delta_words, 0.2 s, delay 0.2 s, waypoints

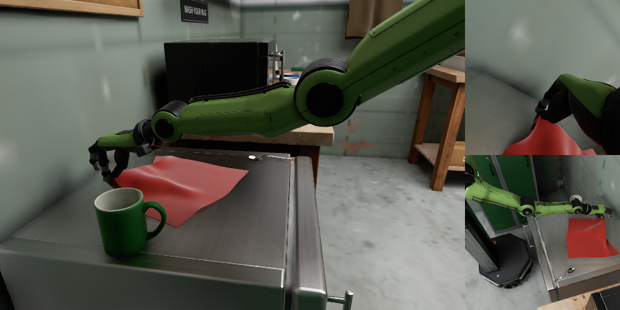R -283 297 627, -37 92 14, -86 -40 33, 8, tips 7 43 122, 21 45 124, 4 87 125, -12 87 121. Camera 354, -1 37 93, 100 2 0

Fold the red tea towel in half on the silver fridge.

R right 12 down 9 near 6 tipnear 2 cw 1 tipright 5 close 8t509507498i498495499m500500500r500499500
